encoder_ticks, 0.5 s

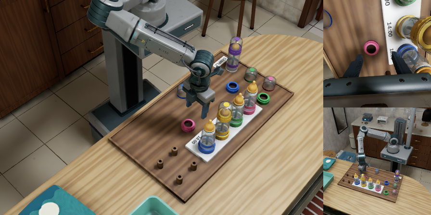R joints -113 -69 -106 106 -73 70 -58, 530 -165 125, 0 0 -100, 100 3 0, 64. Torso joints 584. Base. Camera 1181 -906 1260, -49 43 -76, 65 76 1
765,1261,842,3259,1213,2842,1385,64,584,0,0,2048

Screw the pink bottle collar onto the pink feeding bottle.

755,1258,721,3286,1175,2724,1117,64,584,0,0,2048
